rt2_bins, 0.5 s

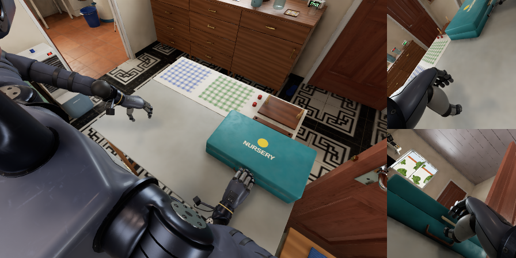R 405 -270 71, 89 -3 -46, 46 -2 89, 32, tips 15 24 124, 21 71 125, 4 70 125, -13 71 121, -28 73 109. L 377 256 113, 0 0 -100, -80 59 0, 62, tips 15 -9 125, 21 -85 125, 4 -86 126, -12 -85 122, -27 -88 109. Base. Camera 87 -258 765, 47 33 -82, 57 -82 -1

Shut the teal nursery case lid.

0 108 128 131 129 137 128 131 128 123 128 128 134 128 128 133 128 128 133 128 128 133 128 128 128 128 128 128 128 91 128 128 128 128 128 128 128 128 128 128 128 128 128 128 128 128 128 128
